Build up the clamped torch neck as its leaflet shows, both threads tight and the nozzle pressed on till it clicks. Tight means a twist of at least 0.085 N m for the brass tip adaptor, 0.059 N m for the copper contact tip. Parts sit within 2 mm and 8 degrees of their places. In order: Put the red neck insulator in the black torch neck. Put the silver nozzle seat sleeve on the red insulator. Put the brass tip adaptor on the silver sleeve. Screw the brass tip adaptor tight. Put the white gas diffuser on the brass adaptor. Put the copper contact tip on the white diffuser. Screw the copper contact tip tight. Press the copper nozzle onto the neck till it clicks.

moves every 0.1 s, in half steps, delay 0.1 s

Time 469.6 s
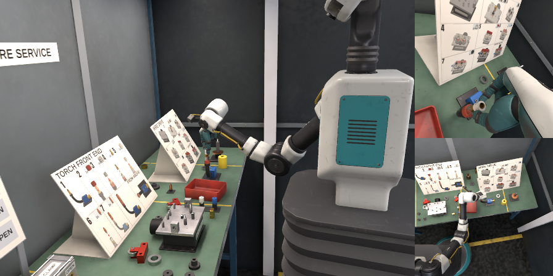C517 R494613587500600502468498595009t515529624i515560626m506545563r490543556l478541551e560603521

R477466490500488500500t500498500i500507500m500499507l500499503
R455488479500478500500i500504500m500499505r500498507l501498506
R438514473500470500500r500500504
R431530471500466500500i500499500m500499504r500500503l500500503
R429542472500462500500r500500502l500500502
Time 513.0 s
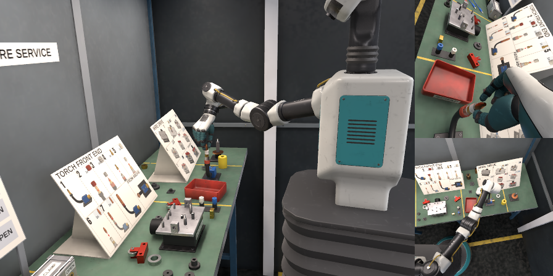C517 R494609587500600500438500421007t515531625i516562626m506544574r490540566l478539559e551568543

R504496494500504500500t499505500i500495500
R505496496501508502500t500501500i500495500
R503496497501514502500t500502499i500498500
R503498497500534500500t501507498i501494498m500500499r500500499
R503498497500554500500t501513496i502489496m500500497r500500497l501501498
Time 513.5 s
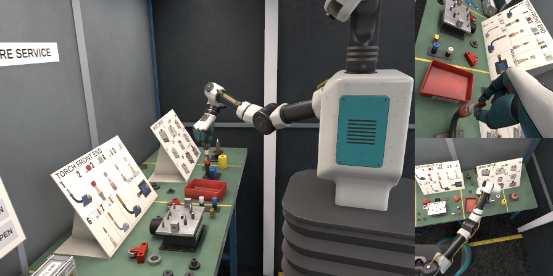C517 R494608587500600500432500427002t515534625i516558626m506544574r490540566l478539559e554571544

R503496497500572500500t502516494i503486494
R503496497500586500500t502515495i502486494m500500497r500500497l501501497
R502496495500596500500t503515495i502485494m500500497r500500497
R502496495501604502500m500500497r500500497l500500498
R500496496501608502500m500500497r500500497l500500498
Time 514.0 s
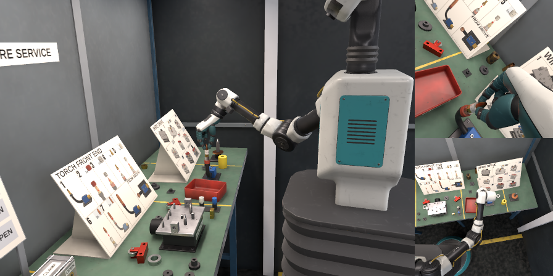C517 R495609587501600500401501488000t513537624i516558625m506544570r490540562l479540556e572588544

R501496497500612500500
R501496497500614500500t504514496m500500497r500501497l500501498
R501496497502614499500
R501496497502614499500m500500497r500501498l500501498
R503496497501616497500
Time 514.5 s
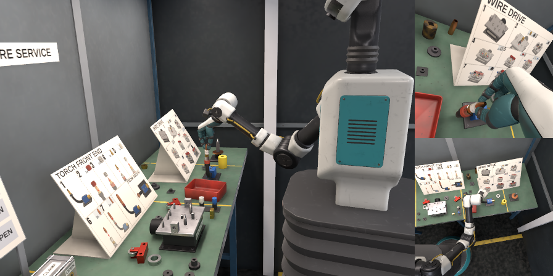C517 R494609587499600500435500576000t514537624i516558625m506544566r490541558l479541553e570600532

R503496497501614497500t504514495m500500497r499501498l500501498
R503496497500614496500
R503496497500616496500
R500496496499616498500
R500496496502606499500
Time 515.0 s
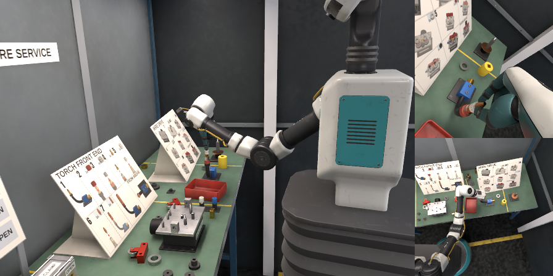C517 R495609587500600500530501595000t516536624i516557625m506544563r490542556l478542551e547596518

R503494497502588499500
R503494497501562497500
R503494497500532500500
R503494497500510500500
hold
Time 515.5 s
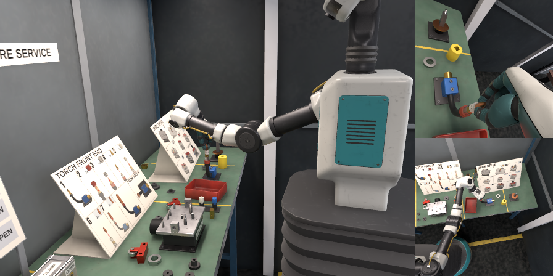C517 R495609587500600500577500564000t516536625i516557625m506544563r490542556l478542551e535580519

hold
Rt501510497i501491497r500501500
R503496497500494500500t500502499i500498499r500501500
R503496497500480500500t500498500i500502500r500499500
R502496495500462500500t500497500i500503500r500499500
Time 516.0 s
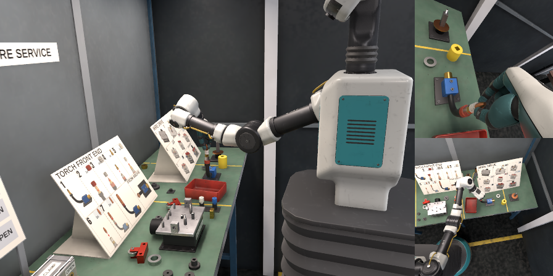C517 R495609587500600500575500566002t516534625i516558625m506544563r490543556l478542551e535581519

R500496496500434500500t500495500i500505500m500500501r500499501l500500501
R501496497500408500500i499505500m500500504r500499504l500498504
R501498497500396500500m500499504l500499503
R501496497501394502500t499499500m500499507r500499506l501498505
R501496497501394502500m500500505r500500505l500500503
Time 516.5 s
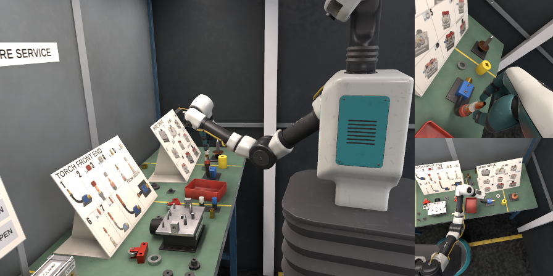C517 R495609587500600500515500599010t516529625i515564625m506544567r490540560l478540554e546595518

R501496497500394500500m500501504r500500504l500500503
R501496497500394500500m500501503r500500502l500500502
R500496496500394500500t500501500r500500502
R500496496498394501500m500500502
R500496496498394501500m500500502l501500501
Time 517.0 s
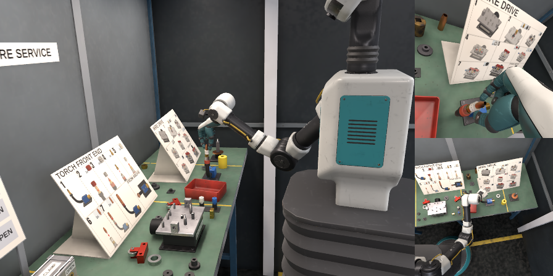C517 R495609586501600501429500571010t515529625i515564625m506544573r490540565l478540558e567601529

R501496497498394501500
R501496497496396501500
R500494500496396501500l500499501
R500494500498396501500
R499496498498404501500
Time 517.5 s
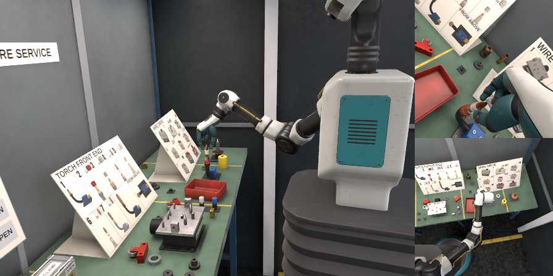C517 R495609587501600501401501485009t515530625i515564625m507544574r490540566l479539559e574590543

R500496496498412501500
R500496496498422501500
R500494496500434500500
R502494495500454500500
R504494494500476500500
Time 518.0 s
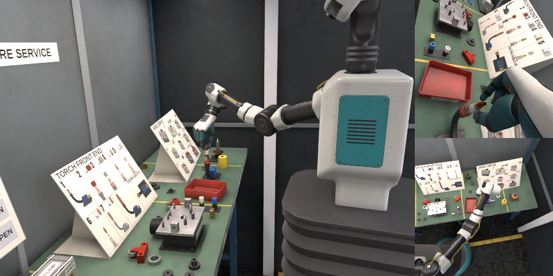C517 R494609587500600500434500425009t515530625i515564625m507544574r490540566l478539560e555573544

hold
hold
hold
Rt500506500i500495500
hold
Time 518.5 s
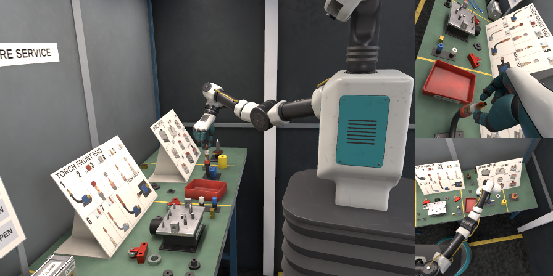C517 R494609587500600500438500421009t515530625i515564625m507544574r490540566l478539560e551568544

Rt500506500i500495500
R502496495501504502500i501495500
R502496495501508502500t500500499i501495500
R503496497500516500500t500503499i500498500
R503496497500534500500t501509498i501494498m500499499r500500499l500500499
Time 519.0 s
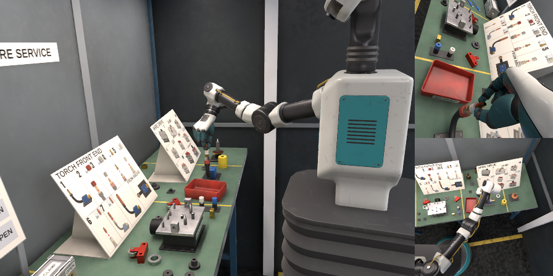C517 R494609587500600500435500424002t515534625i516558626m507544574r490540566l478539560e553570544

R503498497502554499500t501515496i501489496m500500497r500500497l501500497
R503498497502572499500t502517494i503486494
R503496497500586500500m500500497r500500497l501501497
R502496495498596501500t503516495i503485494m500500497r500500497l501501497
R502496495499602503500t503515495m500500497
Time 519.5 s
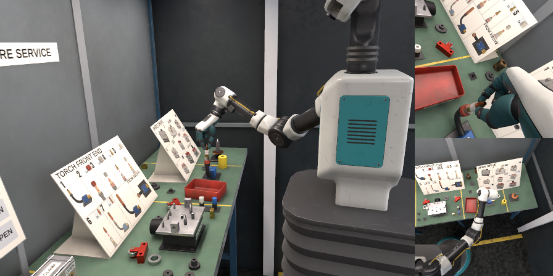C517 R495609587501600500404501472000t514537624i517558626m507544571r490540562l479539556e568585544

R500496496501606502500m500500497r500500497l500500498
R500496496502612499500t505514495m500500497r500501497l500500498
R500496496500614500500
R500496496500614500500m500500497r500501497l500501498
R501496497502614499500
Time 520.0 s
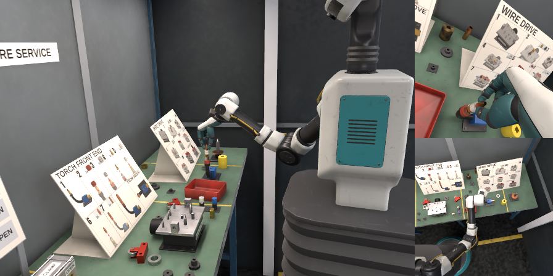C517 R495609587499600499421500562000t514537624i517558626m507544566r490541558l479540553e574599535

R501496497501616497500t505515495m500500497r500501498
R501496497501616497500
R501496497501614497500m500501498r499501499l500501499
R501496497500616496500
R501496497499616496500
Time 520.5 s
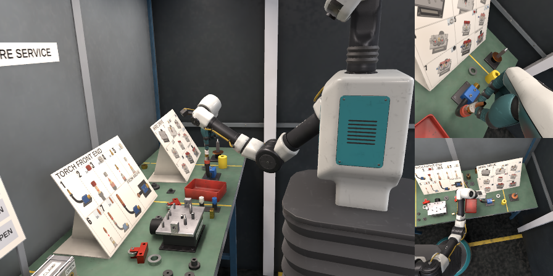C517 R495609587498600500510500600000t515537624i517558625m507545563r490542556l478541551e552599520

R501496497499606498500
R503496497501588497500
R503494497501562497500
R503494497499534498500t507516495i501486495r500501500
R505494496499512498500
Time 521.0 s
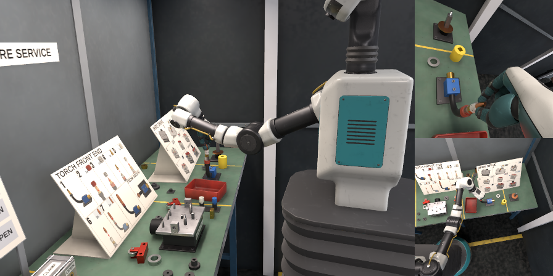C517 R494609587499600501575500566000t513536624i517557625m507545562r490542556l478542551e536582519

hold
hold
R502496495t507516495i501488496
R500496496500496500500t503507498i501495498
R501496497500480500500t499500500i501500500
R501496497500462500500t499497500i500502500
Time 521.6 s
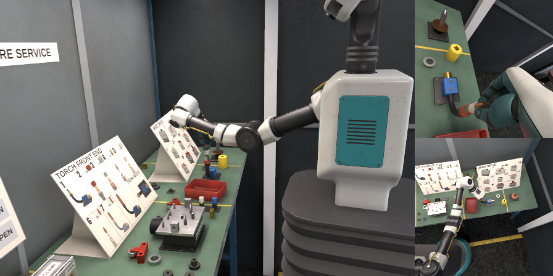C517 R495609586500600500576500565001t515536625i516557626m507545562r490543556l478542551e535581519

R501496497500434500500t499495500i499504500
R501498497500410500500t500494499i499506499m500500502r500499502l500499501
R501498497500392500500i499505500m500499507r500499504l501498505
R503496497500388500500t501498500i499502500m500499505r500497505l500499504
R501496497500384500500t501500500m500499508r500499506l500499503
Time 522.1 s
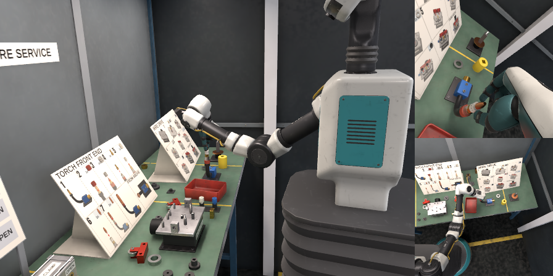C517 R495609587500600500523500597010t514529624i516563625m507545565r490542558l478540552e547595518

R501496497500384500500t501501500r500500504l500500502
R500496496500382500500m499500505r500501503
R500496496498384501500r500500502l501500502
R499496496498382501500
R501496497498384501500m500500501r500500501l500500502
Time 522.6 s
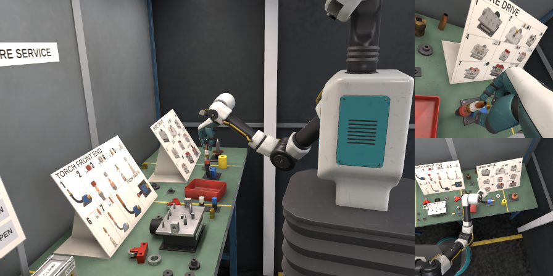C517 R495609587501600501428500570009t515529624i515564625m506543573r490541564l478540557e569601531

R501494497497386503500r500499501l500500502
R501494497496392501500
R499494498496398501500
R499496498498402501500
R499496498498408501500
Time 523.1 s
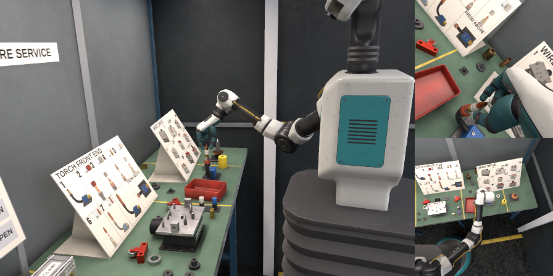C517 R495609587501600501402501480009t515529624i515564625m506543574r490540566l478540559e572588543

R500494496498420501500
R502494495501438502500
R504494494501464502500
hold
hold
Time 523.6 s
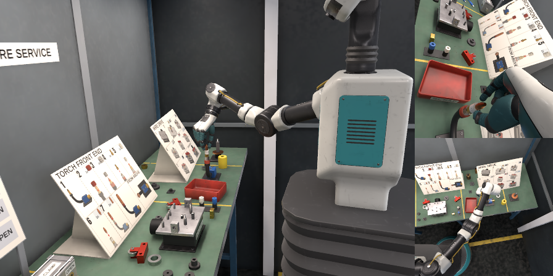C517 R494609587499600500432500427009t515529624i515564625m506543574r490540566l478540559e555573544

hold
Rt500501500i500499500
Rt500505500i500495500
hold
R501496497500502500500t500505500i501495500
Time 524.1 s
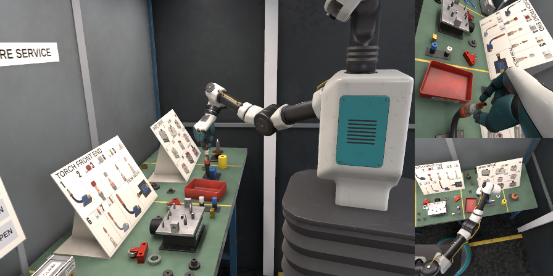C517 R494609587500600500432500427006t515532624i515561626m506543574r490540566l478540559e555572544

Rt500504500i501495500
R503496497502508499500t500499500
R503496497502516499500t500504498i500495498
R503498497500540500500t501510497i502490496m500500497r500500498l501500498
R504496499500564500500t501515495i502487494r500500497
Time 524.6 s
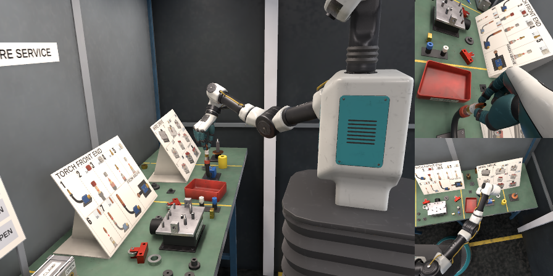C517 R494609587500600500426500433002t515534624i516558626m506543574r490540566l478540559e557574544

R505496496500584500500m500500497l501500497
R503496497500596500500t502513496i502486495m500500497r500500497
R503496497501600502500t504512496i502487495m500500497r500500497l501500498
R501496497501602502500t507512496m500500497l500500498
R502496499502600499500m500500497r500500497l500500498
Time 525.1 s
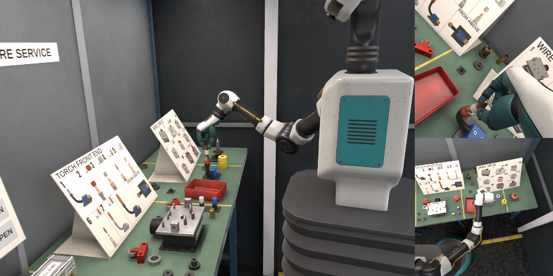C517 R494609586500600500400500504000t511536623i517557625m506544569r490540561l479540555e575590543

R503496501502600499500
R503496503502602499500t505510497i501490496m500500497r500501497l500501498
R506496504502602499500t501509497i501489496m500500497l500501498
R509494505501602497500l500501498
R510494505501604497500t498507498m500501498r500501499
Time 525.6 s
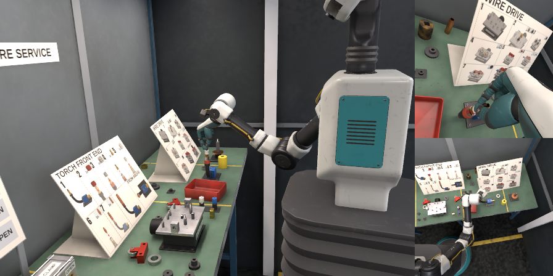C517 R493609586499600499439500579000t519541622i517554624m506544565r490540558l478541552e569601530

R512494502503602497500m500501498l500501499
R515494500502598495500t498507498i501492497r500501499
R514494499502584495500i501492497r500501499
R516494498500560496500t498508497
R518492497500534496500i501492497r499501499
